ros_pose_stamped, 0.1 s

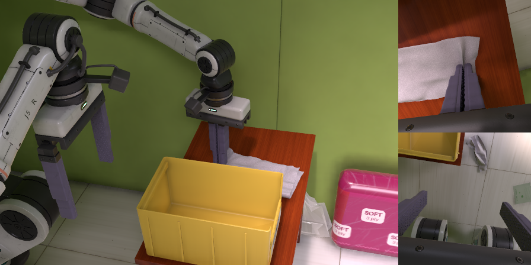R 371 32 553, 0 0 -100, 0 -100 0, 128. L 507 348 365, 0 0 -100, -98 17 0, 2. Camera 752 -518 1107, -26 76 -59, 96 28 -6
right_pose: {position: {x: 0.3714, y: 0.0316, z: 0.5526}, orientation: {x: 1.000, y: 0.000, z: 0.000, w: 0.000}}
right_gripper: {position: 0.1280}
left_pose: {position: {x: 0.5075, y: 0.3482, z: 0.3655}, orientation: {x: -0.642, y: 0.766, z: 0.000, w: 0.001}}
left_gripper: {position: 0.0025}

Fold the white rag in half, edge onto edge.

right_pose: {position: {x: 0.3715, y: 0.0316, z: 0.5527}, orientation: {x: 1.000, y: 0.000, z: 0.000, w: 0.000}}
left_pose: {position: {x: 0.5074, y: 0.3484, z: 0.3654}, orientation: {x: -0.643, y: 0.766, z: -0.001, w: 0.001}}
left_gripper: {position: 0.0057}
